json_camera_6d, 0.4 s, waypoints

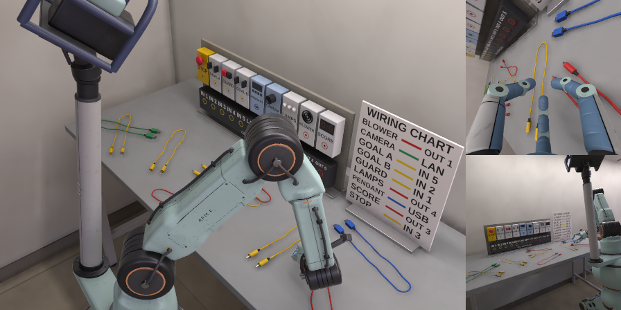R 213 244 1328, 6 -6 100, 0 100 6, 30, tips 0 -23 146, 20 12 147, -19 11 147. Base. Camera 1044, -1 -81 -59
{"arm": {"position": [0.213, 0.244, 1.328], "rotation": [0.998, 0.001, -0.057, 0.002, 0.998, 0.063], "gripper": 0.030, "thumb": [0.000, -0.023, 0.146], "index": [0.020, 0.012, 0.147], "middle": [-0.019, 0.011, 0.147]}, "base": [0.000, 0.000, 0.000]}

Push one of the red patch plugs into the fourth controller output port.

{"arm": {"position": [0.215, 0.250, 1.327], "rotation": [0.997, 0.042, -0.070, -0.038, 0.998, 0.053], "gripper": 0.030, "thumb": [0.000, -0.023, 0.147], "index": [0.020, 0.012, 0.147], "middle": [-0.020, 0.012, 0.147]}, "base": [0.000, 0.000, 0.000]}
